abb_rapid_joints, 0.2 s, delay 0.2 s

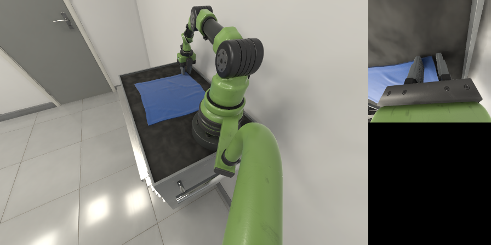R joints 58 79 48 -14 57 -26, 238 -375 19, 5 -4 -100, -74 -67 0, 30. Camera 24 308 401, 20 -60 -78, -95 -31 0
MoveAbsJ [57.9,79.5,48.0,-14.1,57.2,-26.0], vmax, fine, tool0;
g_MoveTo 30.0;

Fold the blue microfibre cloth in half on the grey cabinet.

MoveAbsJ [57.4,80.1,48.0,-13.7,56.3,-25.3], vmax, fine, tool0;
g_MoveTo 19.0;
